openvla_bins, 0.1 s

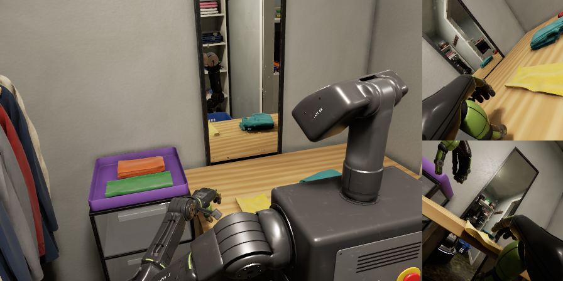R 221 357 1126, -14 17 98, -16 -98 14, 84, tips 15 -3 124, 21 96 125, 4 96 125, -13 97 122, -28 97 106. L 10 249 1148, 25 63 73, -34 77 -55, 58, tips 15 -11 125, 21 -83 125, 4 -85 125, -12 -85 122, -27 -87 109. Base. Camera 1580, -6 -92 -40

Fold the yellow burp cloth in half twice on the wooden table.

128 128 128 128 128 128 223 128 128 128 128 128 128 128 128 128 128 128 128 128 128 128 128 128 128 128 128 128 147 128 128 128 128 128 128 128 129 128 128 128 128 128 128 128 128 128 128
